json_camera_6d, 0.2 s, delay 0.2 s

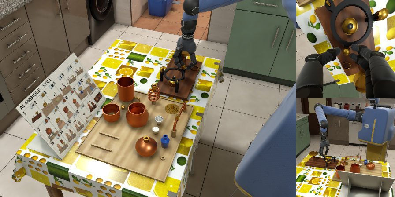R 201 -181 1591, 0 74 68, -72 -47 51, 27, tips 0 -26 176, 15 24 178, -15 24 178. Base. Camera 1046, 0 -74 -67
{"arm": {"position": [0.201, -0.181, 1.591], "rotation": [-0.694, 0.486, -0.531, -0.720, -0.469, 0.512], "gripper": 0.027, "thumb": [0.000, -0.026, 0.176], "index": [0.015, 0.024, 0.178], "middle": [-0.015, 0.024, 0.178]}, "base": [0.000, 0.000, 0.000]}

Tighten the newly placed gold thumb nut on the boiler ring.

{"arm": {"position": [0.202, -0.181, 1.591], "rotation": [-0.217, 0.658, -0.721, -0.976, -0.148, 0.160], "gripper": 0.028, "thumb": [0.000, -0.026, 0.176], "index": [0.015, 0.025, 0.178], "middle": [-0.015, 0.025, 0.178]}, "base": [0.000, 0.000, 0.000]}
